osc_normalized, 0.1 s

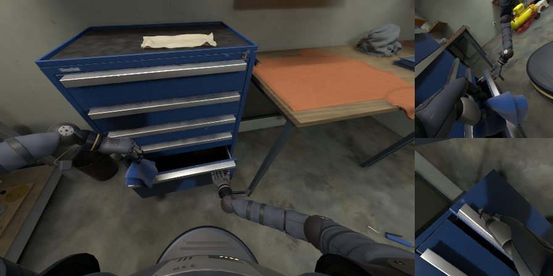R 525 -67 445, 93 21 30, 31 0 -95, 0, tips 64 96 80, 23 82 105, 4 85 111, -14 78 105, -33 98 105. L 426 293 637, 3 -15 -99, -22 96 -15, 8, tips 16 -36 124, 22 -59 126, 4 -59 125, -13 -52 122, -28 -53 109. Base. Head 0 49. Camera 129 0 1119, 66 0 -75, 0 -100 0

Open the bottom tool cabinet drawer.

[-0.052, -0.014, -0.001, 0.000, 0.000, 0.000, 1.00, 0.000, 0.000, 0.000, 0.000, 0.000, 0.000, 0.000, 0.000, 0.000, 0.000, 0.000, 0.000, 0.008, 0.012, -0.006, 0.000, 0.000, 0.000, 0.000, 0.000, 0.000, 1.00, 0.000, 0.000, 0.000, 0.000, 0.000, 0.000, 0.000, 0.000, 0.000, 0.000, 0.000, 0.000, 0.000, 0.000, 0.000, 0.000, 0.000, 0.000, 0.000, 0.000]
